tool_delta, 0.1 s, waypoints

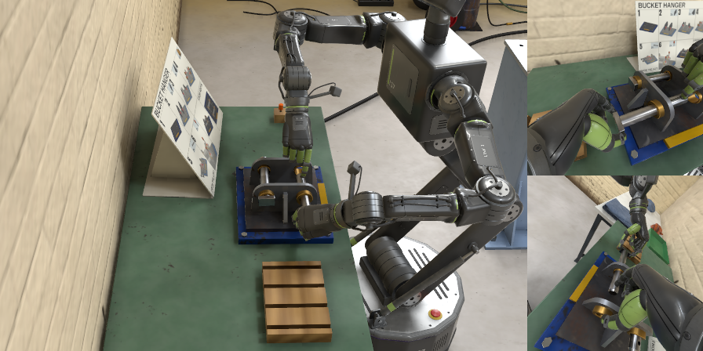R 138 1109 1488, 0 100 2, 6 2 -100, 41, tips 15 8 124, 15 85 125, 6 44 74, -10 40 66, -22 39 60. L 150 1140 1289, -2 82 58, 100 -1 5, 22, tips 15 -21 124, 14 -71 125, 7 -44 66, -10 -40 59, -21 -39 53. Base. Camera 2072, 2 61 79, 100 -3 0

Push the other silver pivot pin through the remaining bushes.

R500500501500500500499t500501500i500499500m500500500r500500500l501500499 L507497498500500500485t502470491i505530490m500499497r500499498l500499499 B500500500
